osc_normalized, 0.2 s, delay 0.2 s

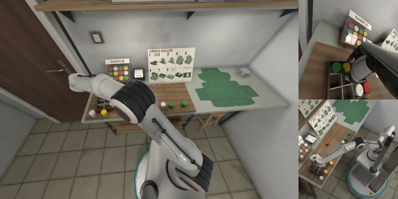R 458 603 70, -1 0 -100, 99 -15 -1, 26, tips 21 33 176, 22 100 178, 9 61 102, -14 57 90, -31 56 80. Camera 13 172 697, 58 10 -81, 18 -98 0

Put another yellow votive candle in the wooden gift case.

[-0.040, -0.053, 0.114, -0.004, 0.008, -0.035, 0.53, -0.001, -0.026, 0.000, 0.001, 0.024, 0.000, 0.000, 0.000, 0.000, 0.000, 0.000, 0.000, -0.003, 0.000, 0.012]
